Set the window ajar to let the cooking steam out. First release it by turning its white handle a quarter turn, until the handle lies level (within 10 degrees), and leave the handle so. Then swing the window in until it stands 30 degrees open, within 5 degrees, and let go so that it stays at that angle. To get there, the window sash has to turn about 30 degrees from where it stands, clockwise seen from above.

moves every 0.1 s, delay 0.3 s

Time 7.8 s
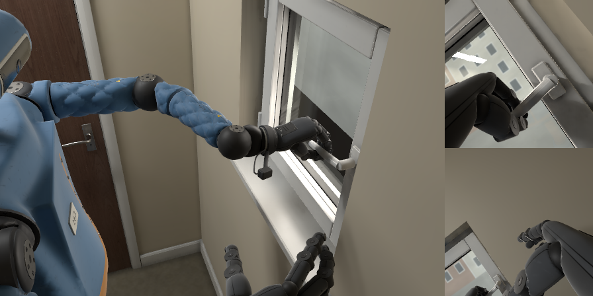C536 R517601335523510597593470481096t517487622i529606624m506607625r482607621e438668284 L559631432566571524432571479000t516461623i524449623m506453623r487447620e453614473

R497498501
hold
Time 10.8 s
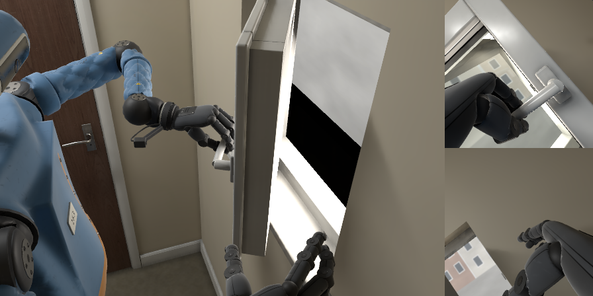C536 R517601335523510597593470481096t517487622i529606624m506607625r482607621e438667284 L504628433570570488431571516000t516466623i524447623m506450623r487445620e431611519

L482484504500501500500t501522499i502480501m500475500r498482500e491487506
L478481505500504500500t501521499i502481500m500483500r499483500
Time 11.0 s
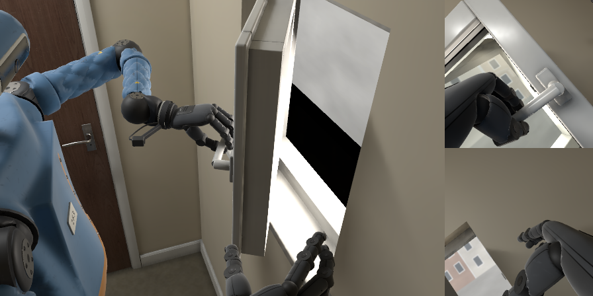C536 R517601335523510597593470481096t517487622i529606624m506607625r482607621e438667284 L503627433570570488431571516008t516469623i524444623m506446623r486442620e431611519

L475477506500507501500t500511501i501486501m500489501r499487500
L472475508500509501500t500502501i501492500
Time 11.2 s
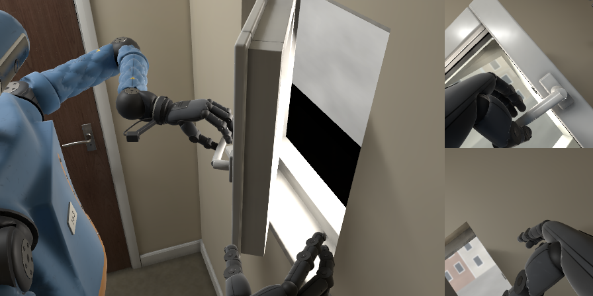C536 R517601335523510597593470481096t517487622i529606624m506607625r482607621e438668284 L499623434570570488432571516038t517483623i526429624m506426624r485428621e428607521

L470474509500510500500
L471475508500510500500t500497500
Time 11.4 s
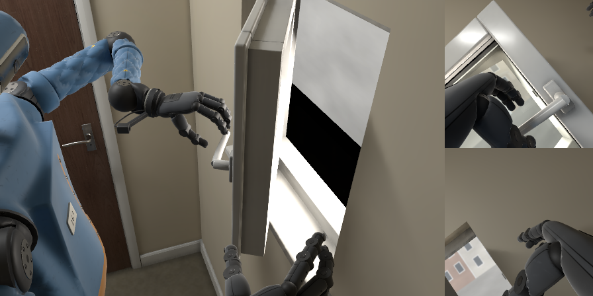C536 R517601335523510597593470481096t517487622i529606624m506607625r482607621e438668284 L495619434570570485432571519056t517493623i527420625m506419624r485421621e426606523

L473477507500509500500e468487515
L477480506500508500500
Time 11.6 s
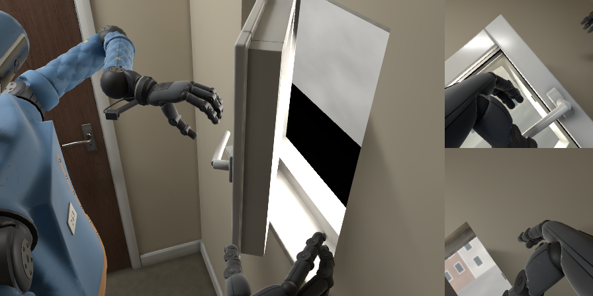C536 R517601335523510597593470481096t517487622i529606624m506607625r482607621e438667284 L487612436568571479434571525061t517493624i527415625m506415625r484415621e417602529

L482484505500506500500
L489491503
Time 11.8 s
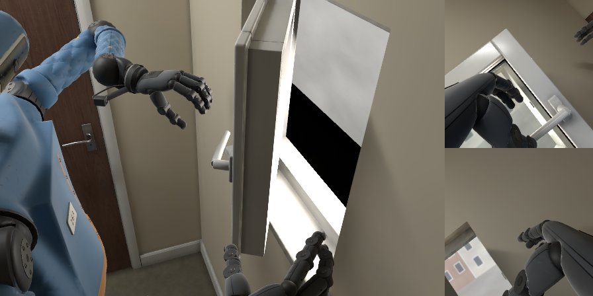C536 R517601335523510597593470481096t517487622i529606624m506607625r482607621e438667284 L482607437566571474436571530060t517492624i527415625m506415625r484415621e410599532

L496496501
hold
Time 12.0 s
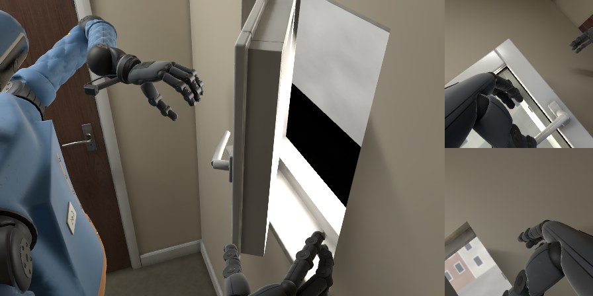C536 R517601335523510597593470481096t517487622i529606624m506607625r482607621e438667284 L478605438565571472437571532060t517492623i527415625m506415625r484415621e406598534

hold
hold
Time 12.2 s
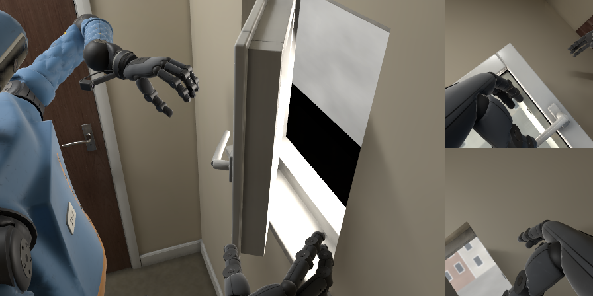C536 R517601335523510597593470481096t517487622i529606624m506607625r482607621e438667284 L477603438565571471438571533060t517491623i527415625m506415625r484415621e404597535

hold
L497499501
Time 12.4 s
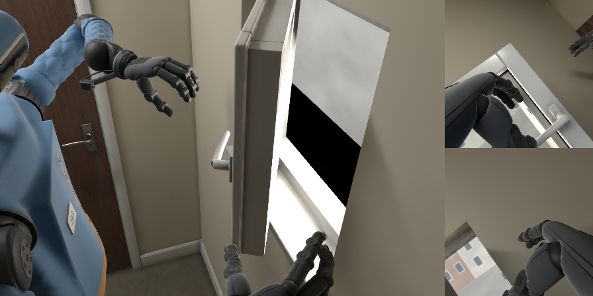C536 R517601335523510597593470481096t517487622i529606624m506607625r482607621e438667284 L477603438565571471438571533060t517491623i527415625m506415625r484415621e404597535

L496498502
hold
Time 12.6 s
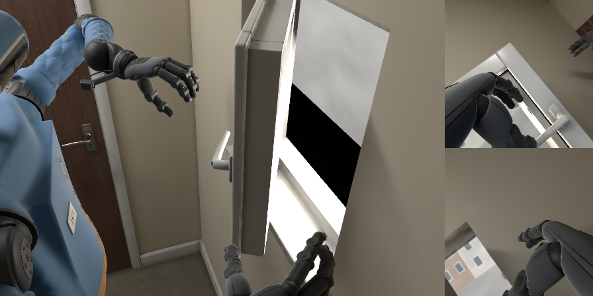C536 R517601335523510597593470481096t517487622i529606624m506607625r482607621e438667284 L477603438565571471438571533060t517491623i527415625m506415625r484415621e404597535

hold
hold
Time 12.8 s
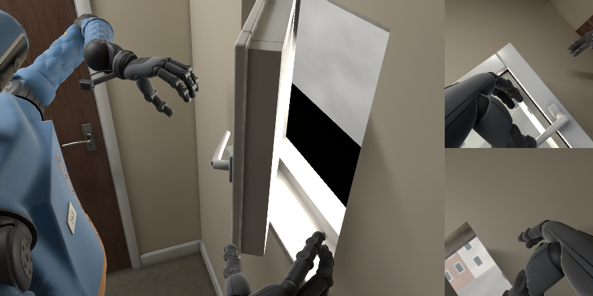C536 R517601335523510597593470481096t517487622i529606624m506607625r482607621e438667284 L477603439565571471438571533060t517491623i527415625m506415625r484415621e403597535

hold
hold
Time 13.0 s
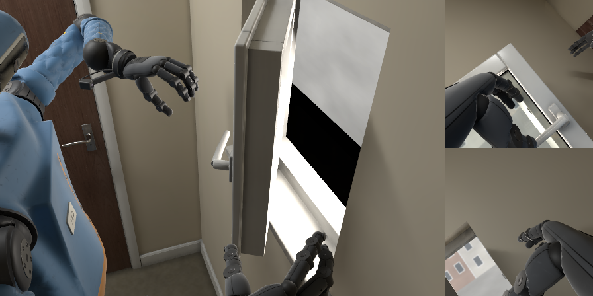C536 R517601335523510597593470481096t517487622i529606624m506607625r482607621e438667284 L476603439565571471438571533060t517491623i527415625m506415625r484415621e403597535

hold
hold
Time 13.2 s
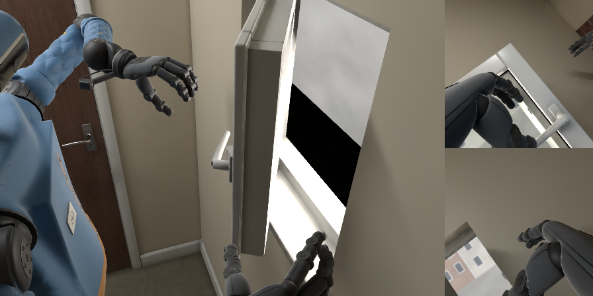C536 R517601335523510597593470481096t517487622i529606624m506607625r482607621e438667284 L477603439565571471438571533060t517491623i527415625m506415625r484415621e403597535

hold
hold
